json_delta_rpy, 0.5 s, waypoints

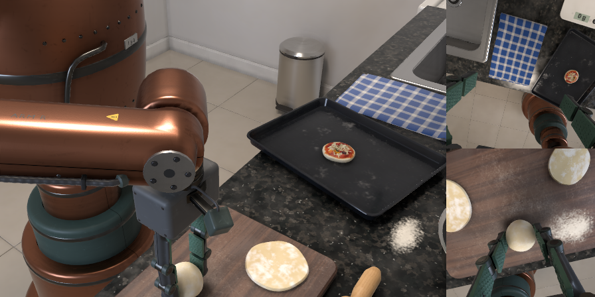R 591 -242 54, 0 0 -100, 0 -100 0, 48. L 631 453 320, 0 0 -100, 0 -100 0, 138. Camera 895 -557 585, -49 65 -59, 80 60 -1

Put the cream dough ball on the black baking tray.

{"right": {"position": {"x": -0.7, "y": 3.4, "z": 11.0}, "rotation": {"roll": 0.0, "pitch": 0.1, "yaw": 0.0}}, "left": {"position": {"x": 0.1, "y": 0.1, "z": -0.1}}}
